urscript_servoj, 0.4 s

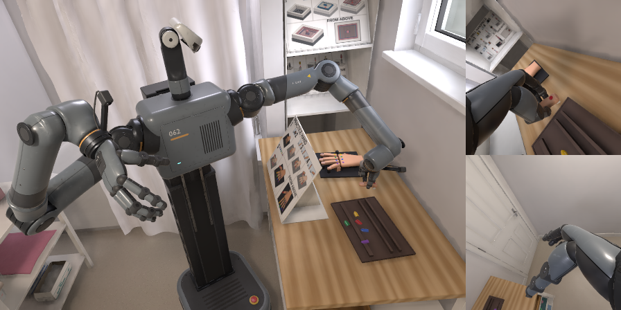R joints 29 70 23 122 -93 91 -89, 450 -186 575, 23 77 -59, 88 -43 -22, 96, tips 17 -13 122, 29 106 123, 6 107 125, -18 107 121. L joints 45 97 -86 82 -98 77 -42, 315 610 104, -4 -4 -100, 75 -66 0, 14, tips 16 -32 123, 25 -62 125, 6 -62 124, -13 -42 57. Torso joints 754. Base. Camera 965 -244 953, -76 33 -56, 46 88 -11
servoj([0.5025, 1.2148, 0.3933, 2.1319, -1.6207, 1.5833, -1.5564]) # right
rq_move(0) # right
set_thumb([0.017, -0.013, 0.122]) # right
set_index([0.029, 0.106, 0.123]) # right
set_middle([0.006, 0.107, 0.125]) # right
set_ring([-0.018, 0.107, 0.121]) # right
servoj([0.7767, 1.7015, -1.5051, 1.4269, -1.7039, 1.3524, -0.7326]) # left
rq_move(217) # left
set_thumb([0.016, -0.032, 0.123]) # left
set_index([0.025, -0.062, 0.125]) # left
set_middle([0.006, -0.062, 0.124]) # left
set_ring([-0.013, -0.042, 0.057]) # left
set_torso([0.754])
set_base([0.000, 0.000, 0.0000])

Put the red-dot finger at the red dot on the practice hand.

servoj([0.5031, 1.2155, 0.3924, 2.1319, -1.6216, 1.5830, -1.5559]) # right
servoj([0.6393, 1.9142, -1.5686, 1.5782, -1.7637, 1.0888, -0.8888]) # left
rq_move(254) # left
set_thumb([0.020, -0.060, 0.112]) # left
set_index([0.024, -0.047, 0.119]) # left
set_middle([0.006, -0.050, 0.118]) # left
set_ring([-0.013, -0.041, 0.058]) # left
set_base([0.000, 0.000, -0.0003])
